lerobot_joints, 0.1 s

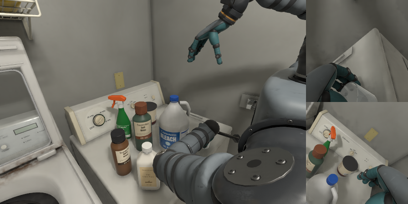R joints 9 127 34 117 120 -76 43, 343 -222 1348, 0 0 -100, 100 0 0, 96, tips 15 -12 123, 21 106 124, 4 106 125, -13 107 122, -28 104 102. L joints 50 -15 -93 77 19 -50 30, 319 -286 939, 22 -12 -97, -30 94 -18, 54, tips 15 -12 124, 21 -79 125, 4 -82 126, -13 -78 122, -27 -76 109. Torso joints 856. Camera 88 300 1430, 66 -63 -41, -71 -71 -4
{"right_j1.pos": 8.9, "right_j2.pos": 127.4, "right_j3.pos": 34.2, "right_j4.pos": 117.2, "right_j5.pos": 119.5, "right_j6.pos": -76.1, "right_j7.pos": 43.4, "right_grip.pos": 100, "right_thumb_x.pos": 14.9, "right_thumb_y.pos": -11.9, "right_thumb_z.pos": 123.1, "right_index_x.pos": 21.1, "right_index_y.pos": 105.6, "right_index_z.pos": 124.2, "right_middle_x.pos": 3.9, "right_middle_y.pos": 106.2, "right_middle_z.pos": 125.3, "right_ring_x.pos": -12.6, "right_ring_y.pos": 106.7, "right_ring_z.pos": 121.6, "right_little_x.pos": -28.2, "right_little_y.pos": 104.4, "right_little_z.pos": 102.2, "left_j1.pos": 49.5, "left_j2.pos": -14.8, "left_j3.pos": -92.6, "left_j4.pos": 76.9, "left_j5.pos": 19.1, "left_j6.pos": -49.6, "left_j7.pos": 30.1, "left_grip.pos": 56, "left_thumb_x.pos": 15.2, "left_thumb_y.pos": -11.9, "left_thumb_z.pos": 124.1, "left_index_x.pos": 21.0, "left_index_y.pos": -79.3, "left_index_z.pos": 124.9, "left_middle_x.pos": 3.8, "left_middle_y.pos": -82.1, "left_middle_z.pos": 126.0, "left_ring_x.pos": -12.5, "left_ring_y.pos": -77.8, "left_ring_z.pos": 122.1, "left_little_x.pos": -27.4, "left_little_y.pos": -76.3, "left_little_z.pos": 109.1, "t1.pos": 855.7}

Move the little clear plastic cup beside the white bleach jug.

{"right_j1.pos": 8.9, "right_j2.pos": 127.5, "right_j3.pos": 34.3, "right_j4.pos": 117.2, "right_j5.pos": 119.5, "right_j6.pos": -76.1, "right_j7.pos": 43.4, "right_grip.pos": 100, "right_thumb_x.pos": 14.9, "right_thumb_y.pos": -11.9, "right_thumb_z.pos": 123.1, "right_index_x.pos": 21.1, "right_index_y.pos": 105.6, "right_index_z.pos": 124.3, "right_middle_x.pos": 3.9, "right_middle_y.pos": 106.2, "right_middle_z.pos": 125.3, "right_ring_x.pos": -12.6, "right_ring_y.pos": 106.7, "right_ring_z.pos": 121.6, "right_little_x.pos": -28.2, "right_little_y.pos": 104.3, "right_little_z.pos": 102.2, "left_j1.pos": 49.5, "left_j2.pos": -14.7, "left_j3.pos": -92.7, "left_j4.pos": 76.9, "left_j5.pos": 19.0, "left_j6.pos": -49.6, "left_j7.pos": 30.2, "left_grip.pos": 60, "left_thumb_x.pos": 15.2, "left_thumb_y.pos": -10.3, "left_thumb_z.pos": 124.1, "left_index_x.pos": 21.0, "left_index_y.pos": -82.3, "left_index_z.pos": 124.9, "left_middle_x.pos": 3.8, "left_middle_y.pos": -83.6, "left_middle_z.pos": 125.7, "left_ring_x.pos": -12.5, "left_ring_y.pos": -80.8, "left_ring_z.pos": 122.1, "left_little_x.pos": -27.4, "left_little_y.pos": -79.3, "left_little_z.pos": 109.0, "t1.pos": 855.7}
